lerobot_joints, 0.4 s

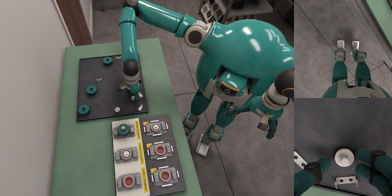R joints 35 104 -40 123 -88 68 -23, 324 -422 38, -1 -1 -100, -54 -84 1, 32, tips 0 -25 146, 12 24 146, -12 24 147. L joints 108 52 -52 109 -66 110 -2, 363 85 307, 0 0 -100, 0 -100 0, 126, tips 0 75 145, 12 -74 147, -12 -74 147. Torso joints 470. Base. Camera 779 -90 916, -47 -26 -85, -49 87 1
{"right_j1.pos": 34.8, "right_j2.pos": 104.0, "right_j3.pos": -40.4, "right_j4.pos": 122.7, "right_j5.pos": -87.6, "right_j6.pos": 68.1, "right_j7.pos": -22.7, "right_grip.pos": 26, "right_thumb_x.pos": 0.0, "right_thumb_y.pos": -25.1, "right_thumb_z.pos": 145.9, "right_index_x.pos": 11.5, "right_index_y.pos": 24.4, "right_index_z.pos": 146.4, "right_middle_x.pos": -11.5, "right_middle_y.pos": 23.9, "right_middle_z.pos": 146.9, "left_j1.pos": 108.4, "left_j2.pos": 51.7, "left_j3.pos": -52.4, "left_j4.pos": 108.8, "left_j5.pos": -66.4, "left_j6.pos": 109.6, "left_j7.pos": -2.3, "left_grip.pos": 100, "left_thumb_x.pos": 0.0, "left_thumb_y.pos": 75.1, "left_thumb_z.pos": 145.4, "left_index_x.pos": 11.5, "left_index_y.pos": -74.0, "left_index_z.pos": 146.6, "left_middle_x.pos": -11.5, "left_middle_y.pos": -74.0, "left_middle_z.pos": 146.6, "t1.pos": 469.8, "forward.pos": 0.0, "left.pos": 0.0, "turn_left.pos": 0.0}

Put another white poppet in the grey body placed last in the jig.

{"right_j1.pos": 34.0, "right_j2.pos": 102.5, "right_j3.pos": -41.1, "right_j4.pos": 122.3, "right_j5.pos": -89.6, "right_j6.pos": 67.5, "right_j7.pos": -22.1, "right_grip.pos": 25, "right_thumb_x.pos": 0.0, "right_thumb_y.pos": -25.4, "right_thumb_z.pos": 145.9, "right_index_x.pos": 11.5, "right_index_y.pos": 24.4, "right_index_z.pos": 146.4, "right_middle_x.pos": -11.5, "right_middle_y.pos": 24.0, "right_middle_z.pos": 146.9, "left_j1.pos": 108.4, "left_j2.pos": 51.7, "left_j3.pos": -52.4, "left_j4.pos": 108.8, "left_j5.pos": -66.4, "left_j6.pos": 109.6, "left_j7.pos": -2.3, "left_grip.pos": 100, "left_thumb_x.pos": 0.0, "left_thumb_y.pos": 75.1, "left_thumb_z.pos": 145.4, "left_index_x.pos": 11.5, "left_index_y.pos": -74.0, "left_index_z.pos": 146.6, "left_middle_x.pos": -11.5, "left_middle_y.pos": -74.0, "left_middle_z.pos": 146.6, "t1.pos": 469.8, "forward.pos": 0.0, "left.pos": 0.0, "turn_left.pos": 0.0}
